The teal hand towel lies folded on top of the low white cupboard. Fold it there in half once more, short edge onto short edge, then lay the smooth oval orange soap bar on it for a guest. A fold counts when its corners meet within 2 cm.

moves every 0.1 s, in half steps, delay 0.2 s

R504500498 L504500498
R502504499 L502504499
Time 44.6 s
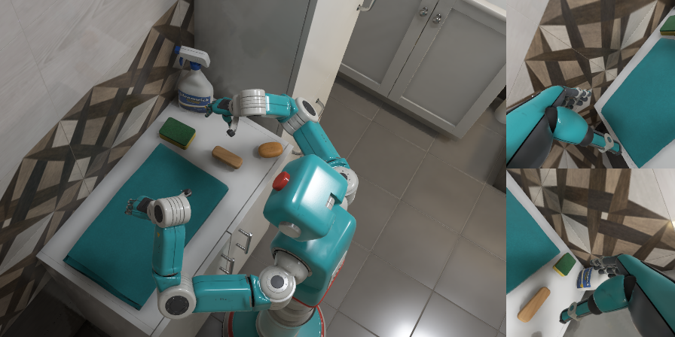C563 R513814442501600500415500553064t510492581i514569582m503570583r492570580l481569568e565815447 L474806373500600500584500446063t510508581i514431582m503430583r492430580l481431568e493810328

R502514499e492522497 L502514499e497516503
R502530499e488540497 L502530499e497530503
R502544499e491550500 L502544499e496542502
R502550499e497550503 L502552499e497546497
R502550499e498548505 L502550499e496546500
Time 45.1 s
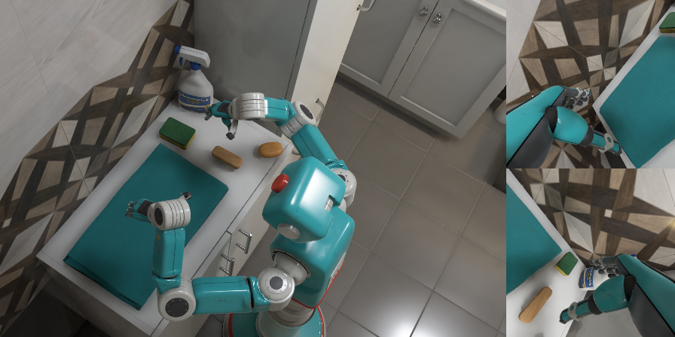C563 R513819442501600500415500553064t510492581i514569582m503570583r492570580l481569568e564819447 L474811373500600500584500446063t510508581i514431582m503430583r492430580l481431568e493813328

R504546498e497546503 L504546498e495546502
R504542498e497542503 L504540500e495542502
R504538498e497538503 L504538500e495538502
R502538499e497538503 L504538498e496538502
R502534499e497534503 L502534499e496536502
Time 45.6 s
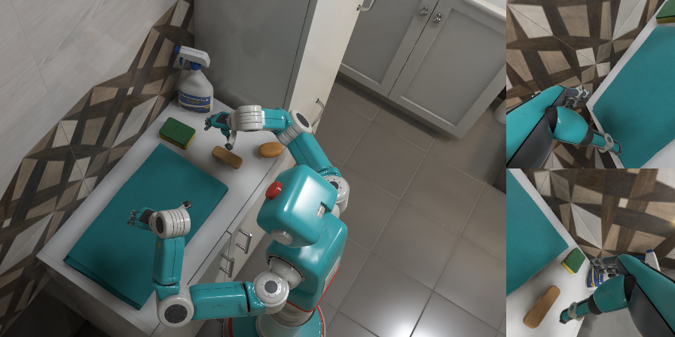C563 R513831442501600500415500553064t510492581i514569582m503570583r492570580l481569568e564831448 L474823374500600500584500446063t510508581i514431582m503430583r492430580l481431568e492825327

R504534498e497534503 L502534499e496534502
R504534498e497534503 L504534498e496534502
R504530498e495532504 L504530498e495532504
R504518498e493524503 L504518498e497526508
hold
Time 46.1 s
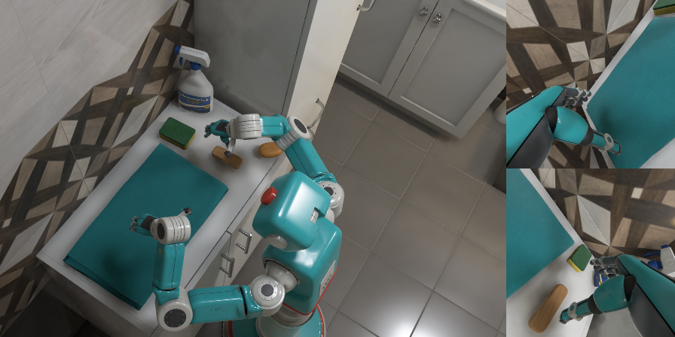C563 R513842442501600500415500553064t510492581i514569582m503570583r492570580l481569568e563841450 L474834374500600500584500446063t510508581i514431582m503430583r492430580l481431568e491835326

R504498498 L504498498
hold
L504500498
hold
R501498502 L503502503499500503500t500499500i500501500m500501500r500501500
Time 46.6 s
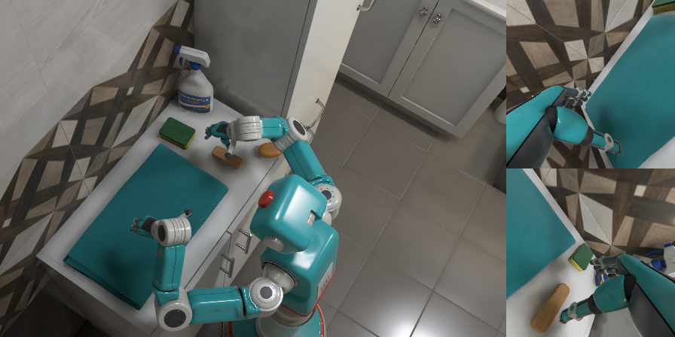C563 R513843442501600500415500553064t510492581i514569582m503570583r492570580l481569568e563843450 L474835373500600500584500446063t510508581i514431582m503430583r492430580l481431568e491837327

R500492504502500504500 L505504511495502509500
R497486508502500505500e508488503 L507506521491506513500t500498501i500502501m500502500r500502500l500501501e498492510
R496482511503500507500 L511510528489508518500e500488513
R497478512506500508500 L512512532486508522500t500495501i500503501r500503500l500503501e500488515
R495476513506500508500e507482501 L512514536483510525500t500488502i500506501m500502500l500502501e501488522
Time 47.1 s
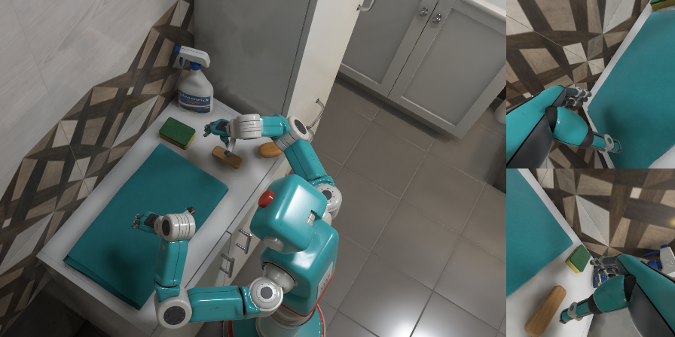C563 R512841443498600502415498553064t510492581i514569582m503570583r492570580l481569568e563842450 L474836376493600495583503444063t510506582i514432582m503432583r492431580l481432568e490837328

R494474516504500509500e512476503 L512514541484512527500t500496501i500503500m500501500r500503500l500502501e501482526
R495474518504500509500e512476503 L513516543484514527500t500482500i500509501m500506500l500501501e501484526
R494474516507500510500e507480501 L514516540482514528500t500503499i500500499m500501500r500503500e502484528
R495476513507500510500 L515518542482514528500t500491500i500505501m500504501l500502501e503482530
R494478511506500508500 L515518544483516525500t500508499i500497499m500502500r500502500e502488534
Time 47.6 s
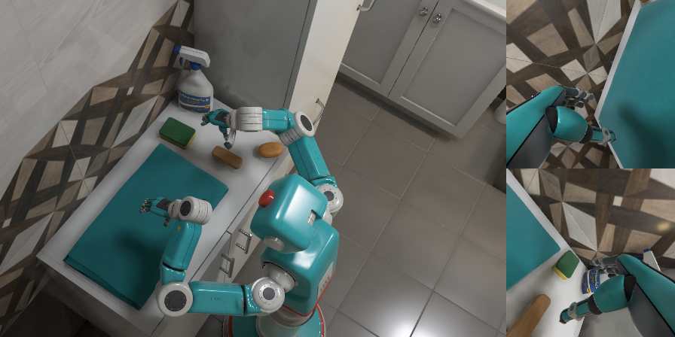C563 R510835448490599506416488553064t510492581i514569582m503570583r492570580l481569568e566837451 L477840387469593483574513434045t510493584i514440584m503436583r492435580l481435569e491832333

R496480511503500507500 L518520545485520525500t500493499i500503500m500504500r500502500l500502501e502498539
R497482508502500505500 L521522545488524521500t500506499i500497499m500501500r500502500e501506537
R497484508502502505500 L525522546491528513500t500493500i500503500m500503500l500501501e502508532
R498490505 L528522542493532508500t500507500i500498500m500501500e503506525
R500494500501500502500 L527518534495534504500i500499500e499512512
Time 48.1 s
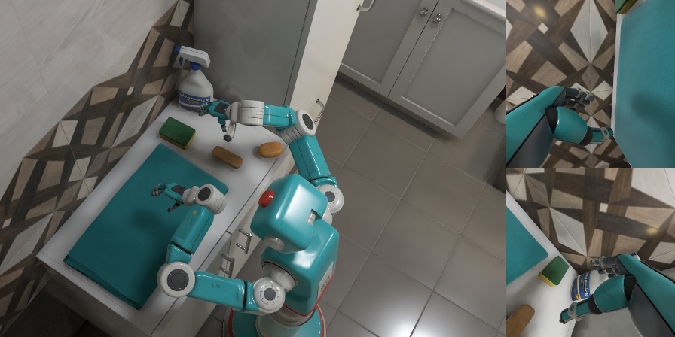C563 R508829451484598510417481553064t510492581i514569582m503570583r492570580l481569568e567834451 L480845399445581478558518420045t510494583i514440583m503439583r492438580l481437571e491830342

L523514527498536501500t500507499m500499500e496516502
L520510520500536500500t500503499e497516497
L516510517500536500500e497514493
L514508516498536501500e497510488
L513508514500534500500
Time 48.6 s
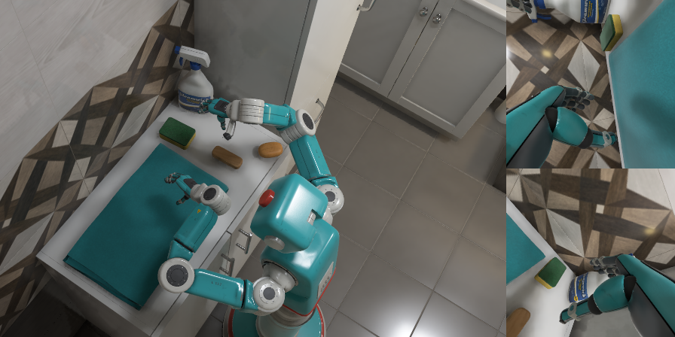C563 R508828452483598511418480553064t510492581i514569582m503570583r492570580l481569568e567833451 L486849408439579495529516406050t510499582i514439583m503439583r492439580l481438571e491832345

L514508511500534500500
L514508511500536500500
L513508514501536502500
L514508516501536502500
L515510518498536501500
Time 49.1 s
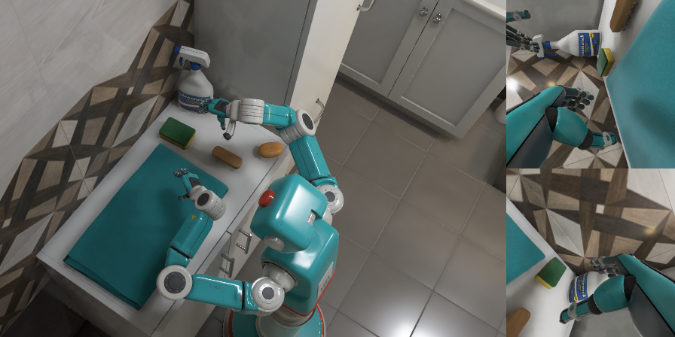C563 R508828452483598511418480553064t510492581i514569582m503570583r492570580l481569568e567833451 L489852412440578514497515401050t510499582i514439583m503439583r492439580l481438571e490835341

L515510518498534501500
L518512520500534500500
L520516524498536501500
L521518528498536501500
L525524535496534502500
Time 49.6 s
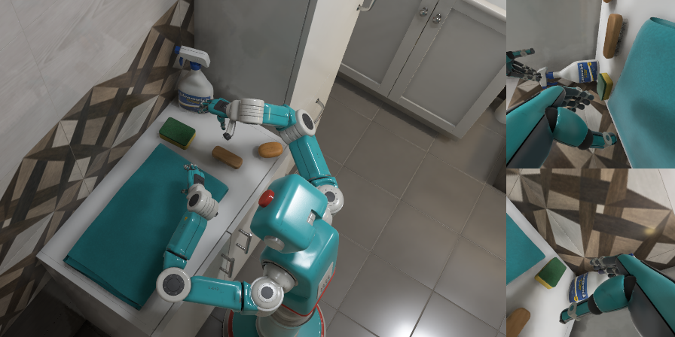C563 R508828452483598511418480553064t510492581i514569582m503570583r492570580l481569568e567833451 L493855418446578532466514407050t510499582i514439583m503439583r492439580l481438571e490838341

L528532547494532505500
L527540554490530507500
L525542555491524509500
L522540549491518509500
L517532538492512506500
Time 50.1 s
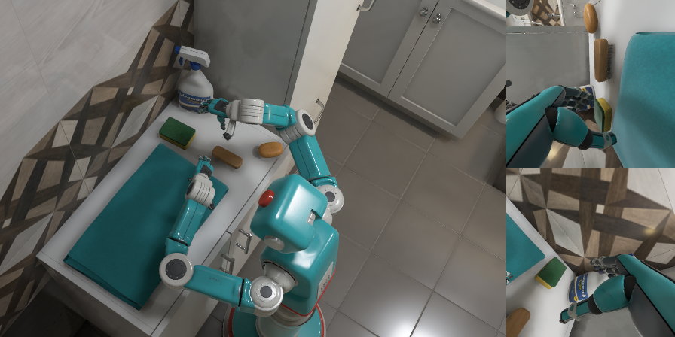C563 R508829452483598511418480553064t510492581i514569582m503570583r492570580l481569568e567833451 L500863431455579542439507421050t510499582i514439583m503439583r492439580l481438571e491842350

L512522525495508504500
L507510510497504503500
hold
hold
hold
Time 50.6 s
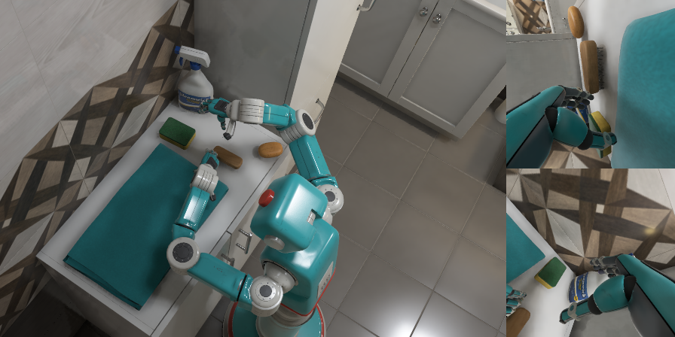C563 R508829452483598511418480553064t510492581i514569582m503570583r492570580l481569568e567833451 L503870439454579541433500426050t510499582i514439583m503439583r492439580l481438571e495844360

hold
hold
R502498495 L502498495
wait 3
L503500497
L503504497
L503510497e501500502
L502512495
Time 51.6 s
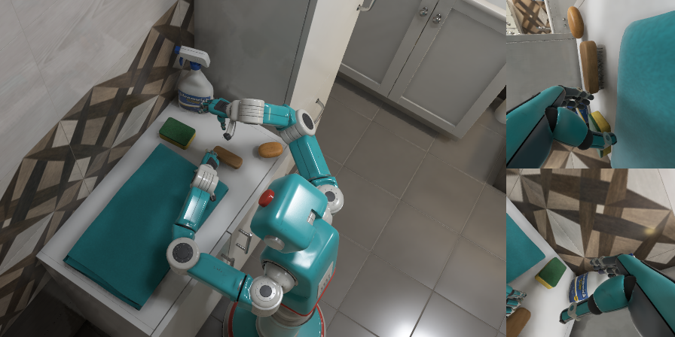C563 R508828452483598511418480553064t510492581i514569582m503570583r492570580l481569568e566833451 L503870438454579541433500426050t510499582i514439583m503439583r492439580l481438571e495844360

L502510495
L501510497
L501510497
L503510497
L503510497
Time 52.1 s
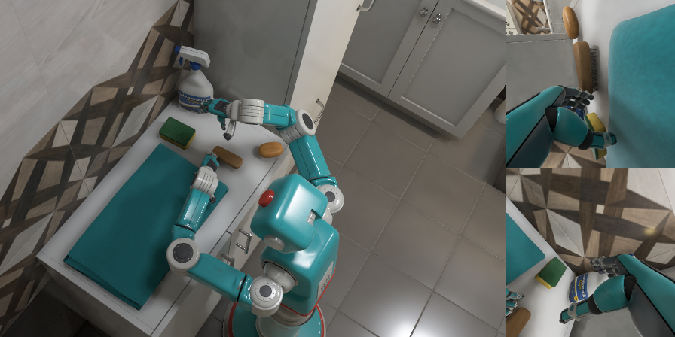C563 R508828452483598511418480553064t510492581i514569582m503570583r492570580l481569568e566833451 L503873438454579541433500426050t510499582i514439583m503439583r492439580l481438571e495844360

L501510497
L501510497
L503512497
L502512495
L500512496
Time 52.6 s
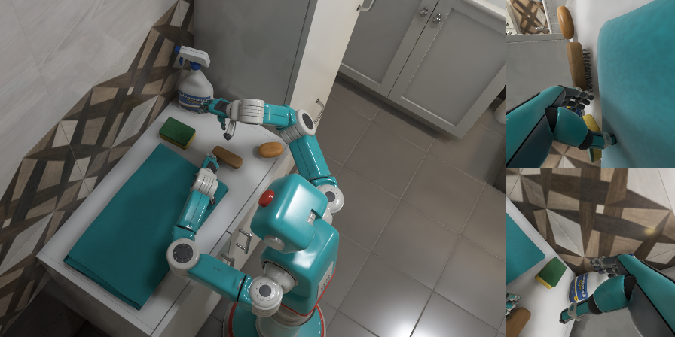C563 R508828452483598511418480553064t510492581i514569582m503570583r492570580l481569568e567833451 L503876438454579541433500426051t510499582i514439583m503439583r492439580l481438571e495846360

L501512497
L501512497
L499496498t505499501
Lt507498501
Lt508498501
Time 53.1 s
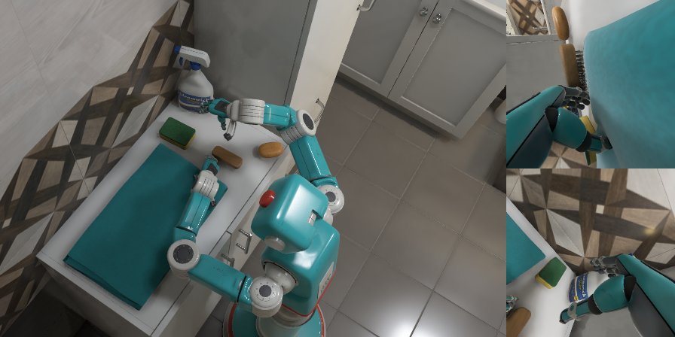C563 R508828451483598511418480553064t510492581i514569582m503570583r492570580l481569568e566833451 L503878438454579541433499426051t504500581i514439583m503439583r492439580l481438571e495848360

Lt507498501
hold
Lt507498501
L500502496501500497500t504497501m500501500r500505500l501504501
L499504492t503482499i500508500m500505499
L496506491t502497500i500503500m500505500r500505500l500504501
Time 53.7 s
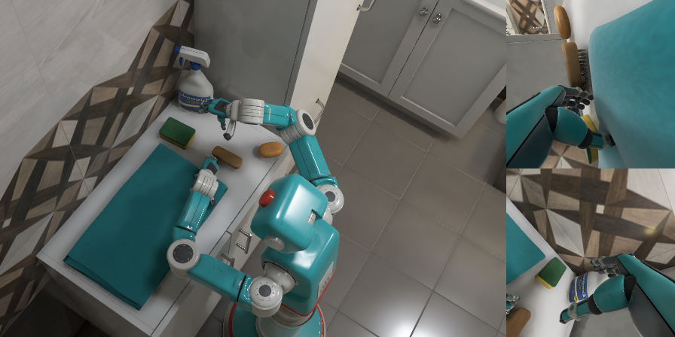C563 R508828452483598511418480553064t510492581i514569582m503570583r492570580l481569568e566833451 L503877438454579541433499426051t508500582i514439583m503439583r492439580l481438571e495847360

L496504491502500499500i500502500m500504500r500502500
L497502493t504498500i500502500m500505501r500504500l500504500
L497502493m500504500r500503500
L497502493t504497500m500505500r500505500l500505500
L497502493t504496500i500503499
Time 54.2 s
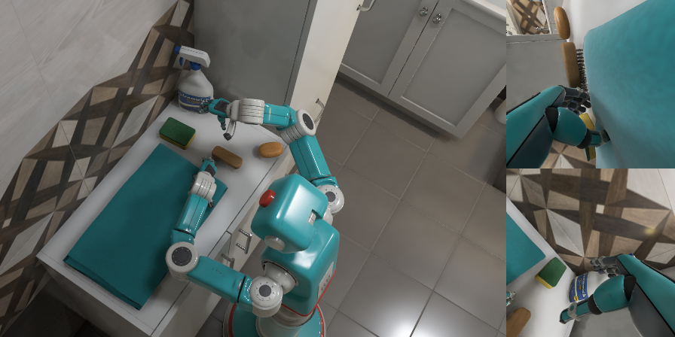C563 R508828452483598511418480553064t510492581i514569582m503570583r492570580l481569568e566833451 L502878437455579542433500426038t506493582i514444583m503446583r492446580l482444572e494848358

L497502493t504496501m500505500r500505500l500505500
L497502493t504496501i500504500r500504500
L498502495t504496501i500505501m500505500r500505500l500505500
L498502495t504495500i500505500m500504500r500504500l500504500
L498502495t504494500i500506500m500505500r500505500l500505500
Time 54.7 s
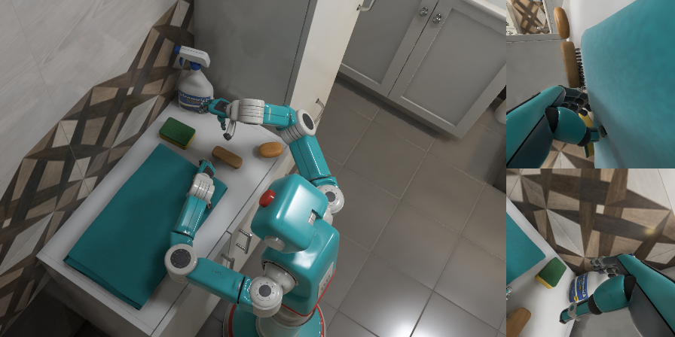C563 R508828452483598511418480553064t510492581i514569582m503570583r492570580l481569568e566833451 L501878436455579542433500426026t506487582i514449583m503452583r492452580l482451572e494848357

L498502495i500507500m500504500r500504500l500504500
L498502495t504495500i500506500m500506500r500505500l500505500
Lt504495500i500508499r500504500l500504500
L500502496t504495500i500509499m500507499r500505500l500505500
L499502494t504494500m500507499r500505500l500505500
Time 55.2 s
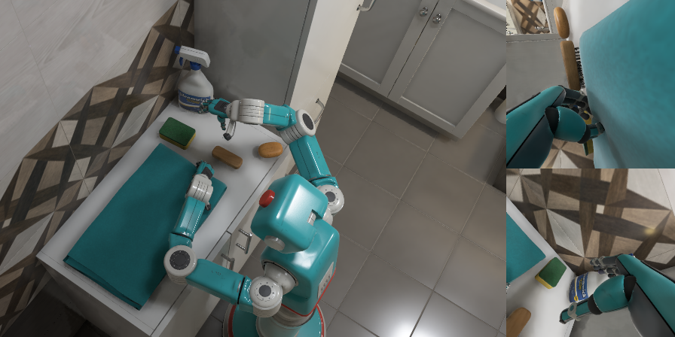C563 R508828452483598511418480553064t510492581i514569582m503570583r492570580l481569568e566833451 L500878435455579542433500426017t506483582i514455584m503457583r492458580l482457572e493848356

Lt504493500i500508499m500508499r500505500l500505500
Lt504493500i500509499m500508499r500505500l500505500
Lt504497500m500509498r500505500l500505500
Li500509498m500510498r500505500l501505500
Lt504489497i499509497m501507496r500505500l501504500
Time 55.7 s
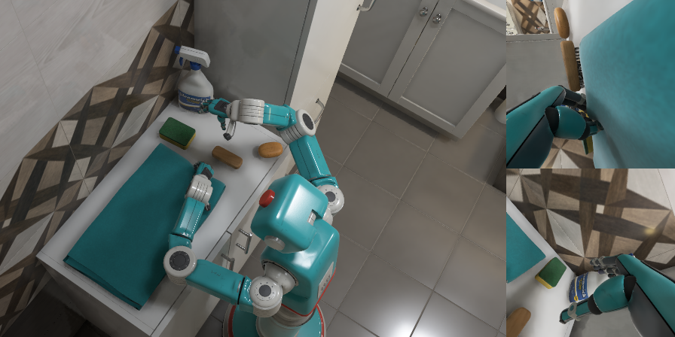C563 R508828452483598511418480553064t510492581i514569582m503570583r492570580l481569568e566833451 L500878435455579542433501426010t506481583i514461584m502462585r492466581l481465572e493848356

Lt507471488i498516493m502511494
Lt510459473i497524486m502514490
Lt512458466i497526483m501517489
hold
Lt512462468
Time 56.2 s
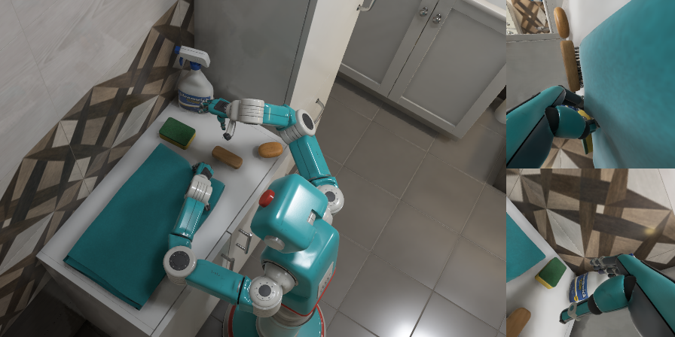C563 R508828452483598511418480553064t510492581i514569582m503570583r492570580l481569568e566833451 L499878435455579542433501426001t506476582i514466583m503464585r492472581l482470572e493848355

hold
Lt512462468
L500498496
L499484492503504497500
L495470485508508494500
L489462476514510492500
L483460468518512492500
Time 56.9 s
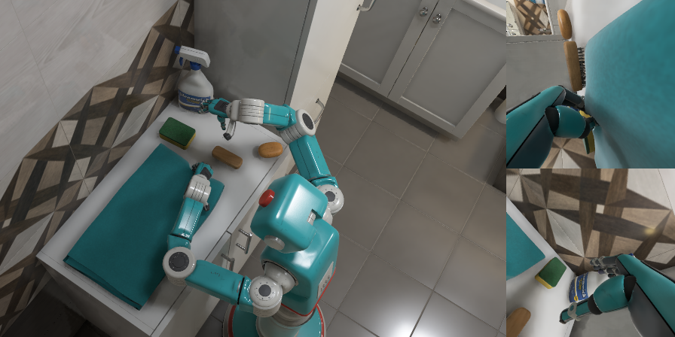C563 R508828452483598511418480553064t510492581i514569582m503570583r492570580l481569568e566833451 L499876434457579544431503428000t506475581i514467583m503464585r492472581l482470572e493847355

L481464463522516490500
L479468459525520487500
L475472454527518488500
L473478451529512487500
L471484447528506485500
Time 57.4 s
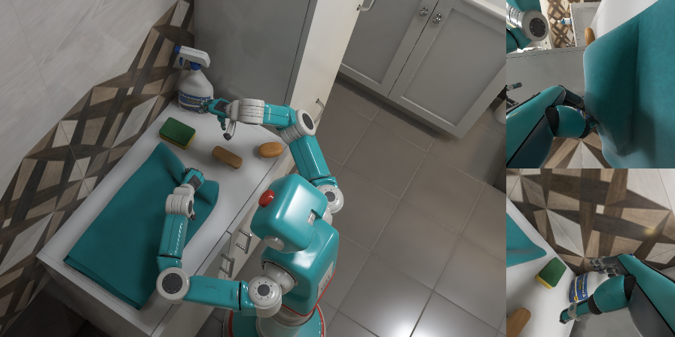C563 R508828452483598511418480553064t510492581i514569582m503570583r492570580l481569568e567833451 L494866426472572563423523440000t506474581i514467583m503463585r492472581l482470572e490849343

L467488442528502485500m502519488
L464490435526502486500
L460492431520500486500
L457492425511496491500e512506453
L456490423502494495500e510492454
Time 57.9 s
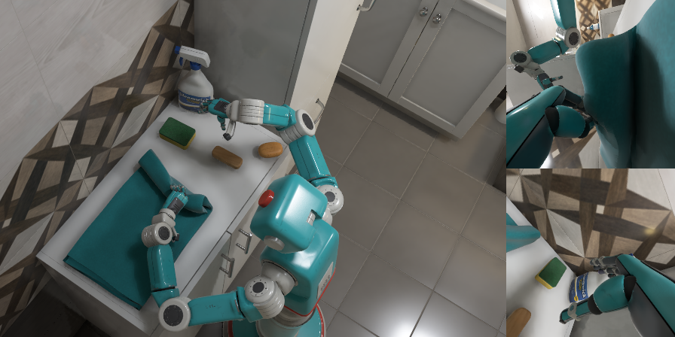C563 R508828451483598511418480553064t510492581i514569582m503570583r492570580l481569568e567833451 L485862411484557580425546452000t505474581i514467583m502463585r492472581l482470572e493860328

L456490423498494496500e510488458
L457490425498492496500e511488462
L457486425499492494500e511486466
L456482423499492494500
L457482425501494493500
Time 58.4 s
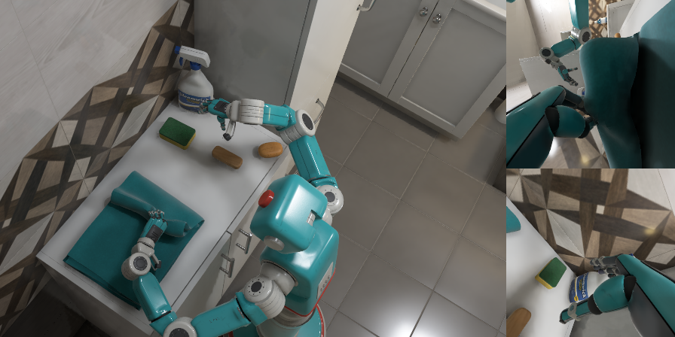C563 R508828451483598511418480553064t510492581i514569582m503570583r492570580l481569568e566833451 L473860391482556581431551449000t505474581i514467583m502463585r492472581l482470572e496859315

L457484425503494492500
L457488425502494495500
L459492424500494496500e498502505
L457496425498494496500e490502518
L461498430
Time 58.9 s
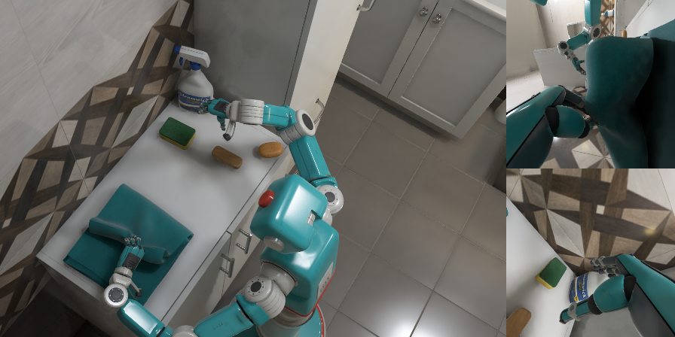C563 R508828451483598511418480553064t510492581i514569582m503570583r492570580l481569568e566833451 L460856371481556580437556446000t504474581i514467583m502463585r492472581l482470572e498855309

L466498439499496498500
L472498449499496498500
L479498459
L487498471497498499500
L496498486
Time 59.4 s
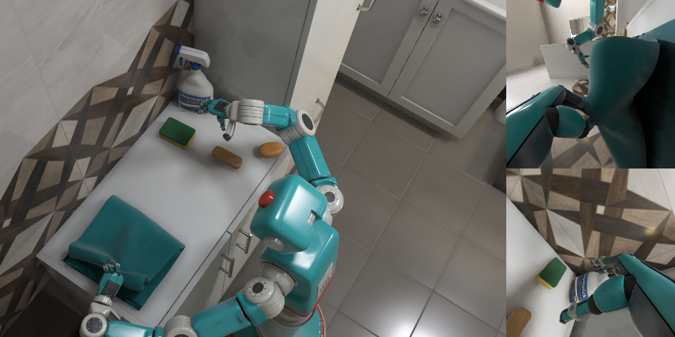C563 R508828451483598511418480553064t510492581i514569582m503570583r492570580l481569568e566833451 L450856356479557579440557443000t504474581i514467583m502463585r492472581l482470572e495853314

hold
hold
L507498501
hold
hold
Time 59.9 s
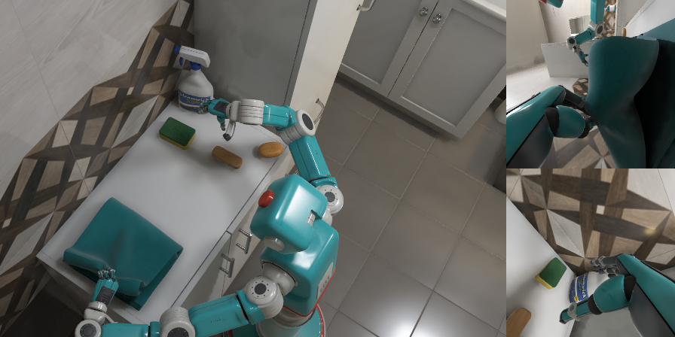C563 R508828451483598511418480553064t510492581i514569582m503570583r492570580l481569568e567833451 L448856352479558579441557442000t504474581i514467583m502463585r492472581l482470572e493849318

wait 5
L506508493500496500500
L503520488497494499500
L501532484495492498500
L502540486495490498500
L503540488497490497500
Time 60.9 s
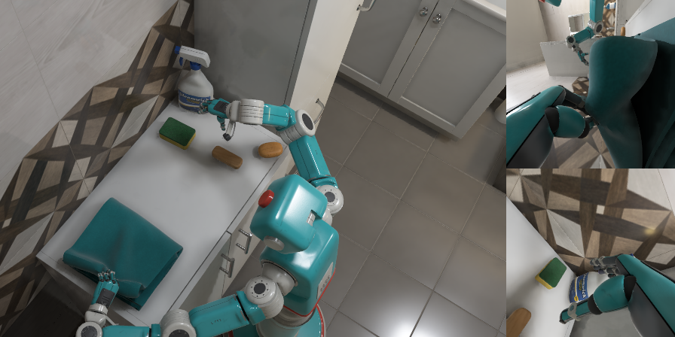C563 R508828451483598511418480553064t510492581i514569582m503570583r492570580l481569568e567833451 L447858350478559578443557441000t504474581i514467583m502463585r492472581l482470572e494850316

L505538491497492497500
L505532496497494497500
L505524498497496497500
L504512500
L504504500
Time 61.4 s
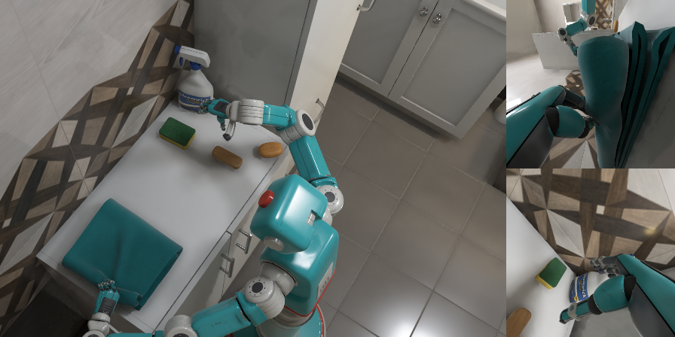C563 R508828451483598511418480553064t510492581i514569582m503570583r492570580l481569568e567833451 L447869347474562574449556435000t504474581i514467583m502463585r492472581l482470572e495855314

hold
L507498501
hold
hold
hold
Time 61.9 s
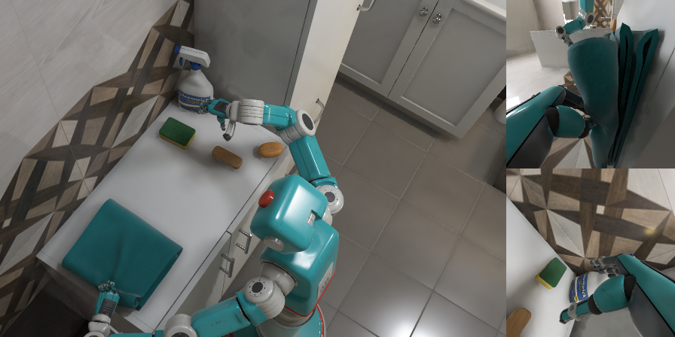C563 R508828451483598511418480553064t510492581i514569582m503570583r492570580l481569568e566833451 L447871347474563573450556434000t504474581i514468583m502463585r492472581l482470572e495855315

hold
L509496505503502501500
L511494510
L514496511502502499500
L514500511
hold
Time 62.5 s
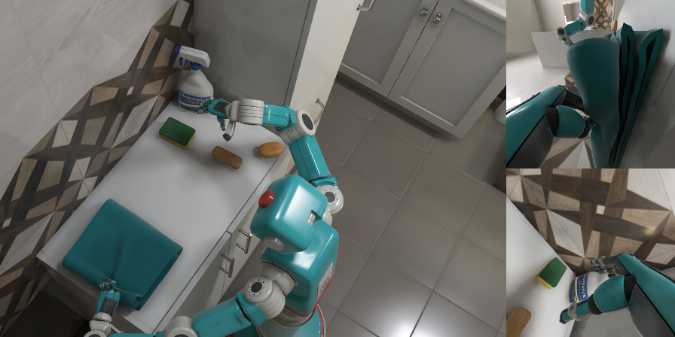C563 R508828451483598511418480553064t510492581i514569582m503570583r492570580l481569568e566833451 L447870348474562574449557435000t504474581i514468583m502463585r492472581l482470572e496856314

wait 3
Lt513464470
Lt510470480i498516490m502513492r499496500l499497501
Lt507490496i499500498m501501497r498487502l498488501
Lt506507502i500487501m501494498r500486500l500485500
Lt507511502i500488500m501493498l500489499
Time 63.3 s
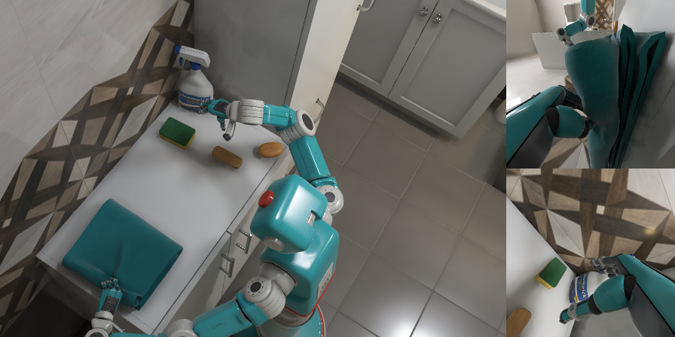C563 R508828451483598511418480553064t510492581i514569582m503570583r492570580l481569568e566833451 L448870349475562575449557436000t504474580i514467583m501462585r491470580l482468573e497857313

Lt507512502i500490500m501495498r501493499
Lt505509500i500496499l501497499
Lt504506500i500499500m500499500
L507498501t503509499i500497500m500497500r500495500l501494500
L509496505l500495500
